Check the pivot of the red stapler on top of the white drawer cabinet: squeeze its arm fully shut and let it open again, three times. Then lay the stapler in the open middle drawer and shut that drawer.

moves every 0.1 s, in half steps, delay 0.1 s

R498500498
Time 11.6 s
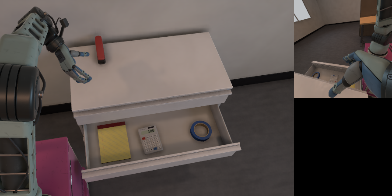C558 R457685395570568522513518403081t513490603i518589604m503590605r489590602l476588586e438611318

R498506500
R496512502504504502500
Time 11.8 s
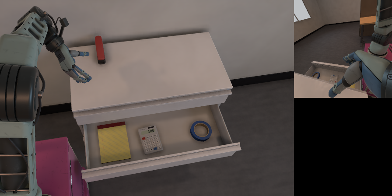C558 R457685395570568522513518403081t513490603i518589604m503590605r489590602l476588586e438611318

R490524503512508507500
R484536505519514511500
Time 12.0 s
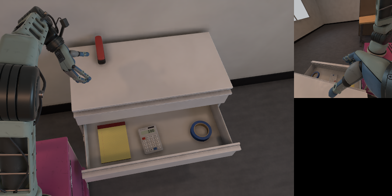C558 R456687396569568523510522403081t513490603i518589604m503590605r489590602l476588586e438611318

R476546509523520515500e496502506
R465556512529528520500e492502510
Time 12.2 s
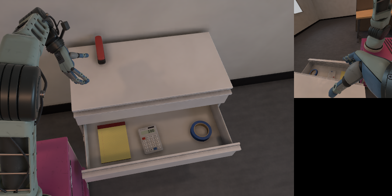C558 R453692397567570523501530405081t513490603i518589604m503590605r489590602l476588586e438611319

R455564516537538524500e495502510
R447570521541550528500e497504512
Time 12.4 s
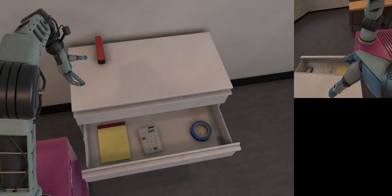C558 R449698399564573524486542410081t513490603i518589604m503590605r489590602l476588586e437612320

R439570527543560530500e497506514
R428568534544570532500e497506516
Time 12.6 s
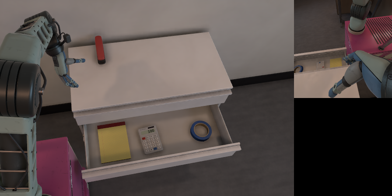C558 R442706402561576522462552424081t513490603i518589604m503590605r490590602l476588586e437612322

R424564542544582536500e495506516
R421556554542594538500e495506518
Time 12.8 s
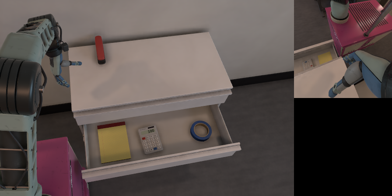C558 R434712406557581516435556448081t513490603i518589604m503590605r490590602l476588586e437613324

R421546566540606542500e495508518
R428536576536614544500e493506518
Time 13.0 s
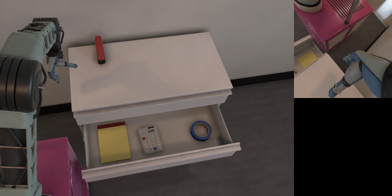C558 R425717413548587507414549487081t513490603i518589604m503590605r490590602l476588586e436614326

R442524585532620548500e493508518
R457514594528624549500e493508518
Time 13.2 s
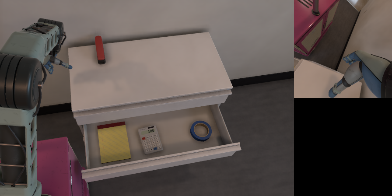C558 R418720422534594499411533531081t513490603i518589604m503590605r490590602l476588586e435615328

R477504601525628553500e491508520
R499498602523628553500e491508518
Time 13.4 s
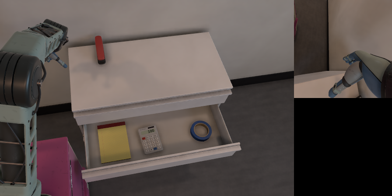C558 R414720433514599496431513572081t513490603i518589604m503590605r490590602l476588586e434616330

R523494597521628555500e491508518
R546492588521624555500
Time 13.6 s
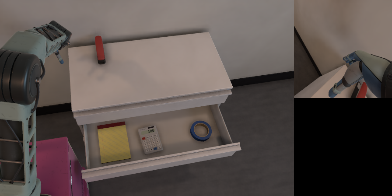C558 R416719444492600501472496596081t513490603i518589604m503590605r490590602l476588586e432617332

R564490573521616551500
R577490558522612547500
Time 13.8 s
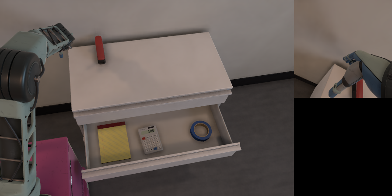C558 R422717453476596516517488598081t513490603i518589604m503590605r490590602l476588586e432617334

R582492542522604543500
R585496528522596539500e491506514
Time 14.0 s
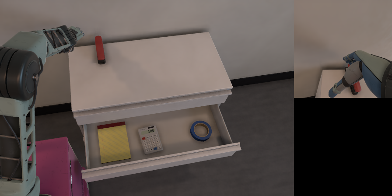C558 R431715458470589533555488583081t513490603i518589604m503590605r490590602l476588586e430618336

R585498512522586533500e491506512
R574500502521572527500e492504510
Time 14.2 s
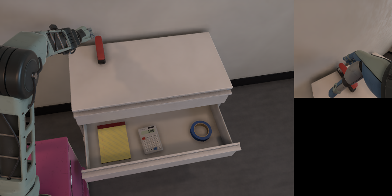C558 R440715461472582550580491560081t513490603i518589604m503590605r490590602l476588586e429619337

R564502493517560521500e493504510
R551502491513550517500e494504508
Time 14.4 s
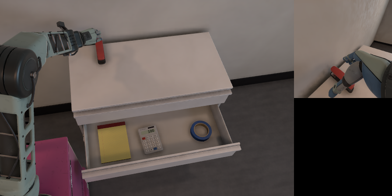C558 R448714461477576561592496539081t513490603i518589604m503590605r490590602l476588586e428619338

R537502490511538511500e494502506
R524502493508524506500e496502504
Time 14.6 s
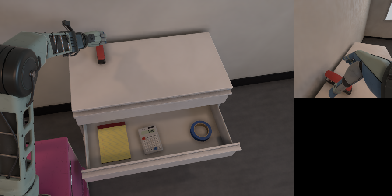C558 R452714460483572567597499525081t513490603i518589604m503590605r490590602l476588586e428619338

R512504495
hold
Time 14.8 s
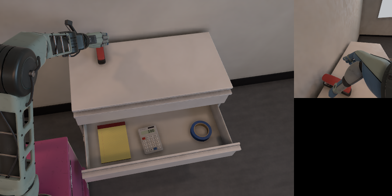C558 R454714460485571568598500521081t513490603i518589604m503590605r490590602l476588586e428620339

hold
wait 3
R498506498
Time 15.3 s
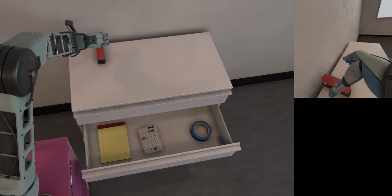C558 R454714460485571568598500521081t513490603i518589604m503590605r490590602l476588586e428619338

hold
hold
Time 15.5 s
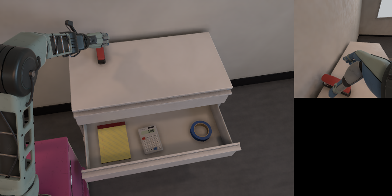C558 R454714459485572568598500521081t513490603i518589604m503590605r490590602l476588586e428620339

R498504498
hold
R498504502t500504501i500496501m500496500r500496500l500497502
R495510514502502500500t500511501i500488501m500488500r500488500l500491504
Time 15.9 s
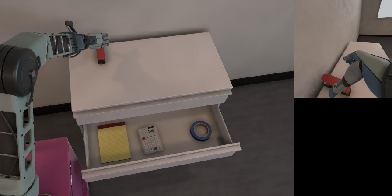C558 R454714460485571568598500521081t513491604i518588605m503589605r490589602l476587586e428620339

R490520530i500487501m500488500r500488500l500491504
R486532547500502500500t500512500i500489500m500488500r500489500l500492503
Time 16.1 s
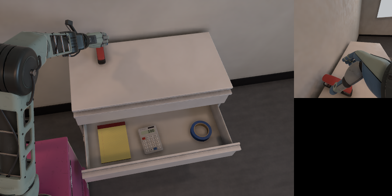C558 R453716463486571569598500520067t513499605i518578606m503580605r490580602l476580589e428622342

R483536561t500511500i500489500m500488500r500488500l500490502
R483540567t500512500i500489500m500488500r500488500l501484502
